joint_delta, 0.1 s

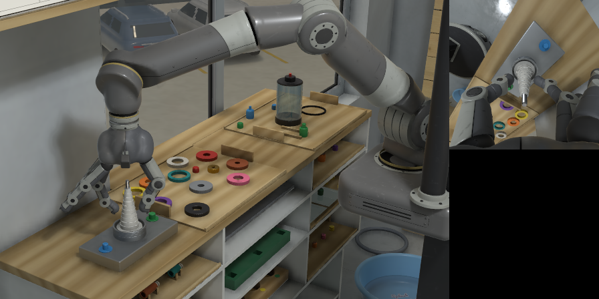R joints -68 43 -25 69 -7 85 -19, 453 536 100, 0 -1 -100, 78 62 0, 40, tips 0 -33 176, 30 125 157, 0 30 178, -30 119 162. Torso joints 664. Base. Camera -487 1555 812, 52 -76 -39, -82 -57 1

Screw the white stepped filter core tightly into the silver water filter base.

R527491549502470490340500t500500500m500500500r500506494
